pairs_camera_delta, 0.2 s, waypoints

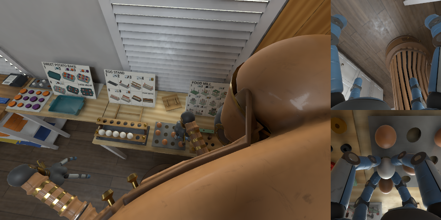R 126 188 970, 0 50 86, -61 -69 40, 38, tips 0 -28 179, 29 0 178, 0 29 178, -28 -1 178. L -571 404 758, 0 50 86, -7 -86 50, 195, tips 0 110 179, 110 0 179, 0 -110 179, -110 0 179. Base. Camera 990, 0 -50 -86

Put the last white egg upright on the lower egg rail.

R: position x=-14 y=-16 z=-30 rotation rx=-0.1 ry=+0.0 rz=+0.0 grip=-15 thumb thumb_x=+0 thumb_y=+5 thumb_z=-2 index index_x=-7 index_y=+1 index_z=-3 middle middle_x=+0 middle_y=-8 middle_z=-3 ring ring_x=+6 ring_y=+0 ring_z=-2 | L: position x=+0 y=+0 z=+0 | base forward=+0 left=+0 turn_left=+0.0
